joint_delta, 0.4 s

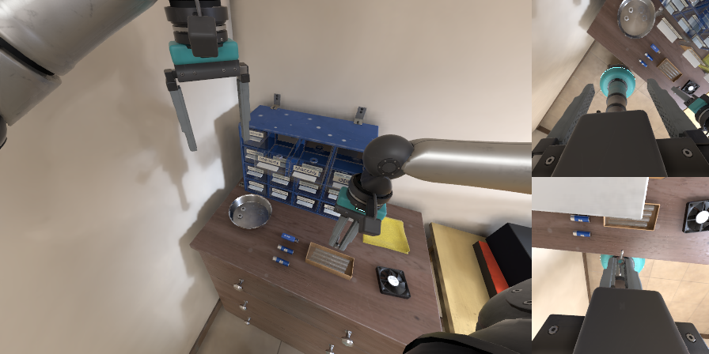R joints 20 88 -36 134 84 -76 91, 249 -268 178, -2 13 -99, -72 -69 -8, 12. L joints 98 2 -66 76 92 -115 76, 396 -65 410, 0 0 -100, 0 -100 0, 80. Torso joints 331. Camera 88 -30 587, 69 -27 -67, -36 -93 0

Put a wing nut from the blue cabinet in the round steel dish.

R630178376420255263664488
